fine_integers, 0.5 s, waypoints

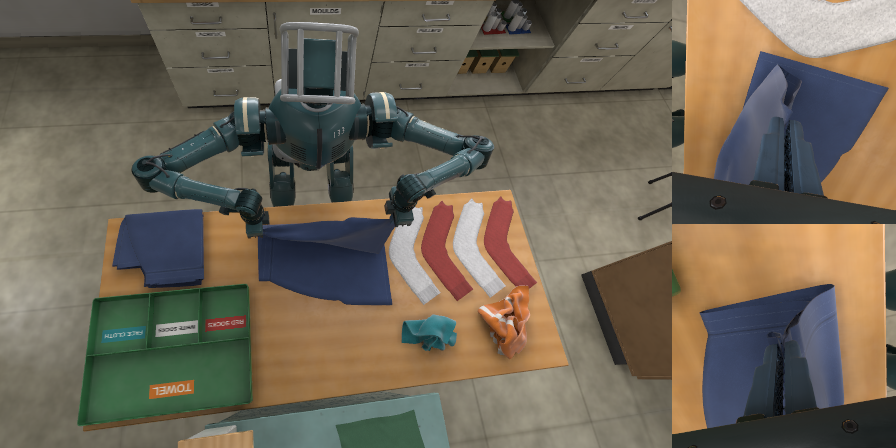R 339 -217 170, -1 0 -100, -100 0 1, 4. L 378 216 264, 0 0 -100, 100 0 0, 3. Base. Camera 806 -107 1323, -37 12 -92, 12 99 8
33920,-21708,16955,22165,-22217,-112,430,37798,21574,26402,-22183,-22181,-14,281,0,0,0

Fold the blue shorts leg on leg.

33335,-21686,16395,22088,-22145,-203,0,35271,21759,24726,-22148,-22160,30,569,1,0,0
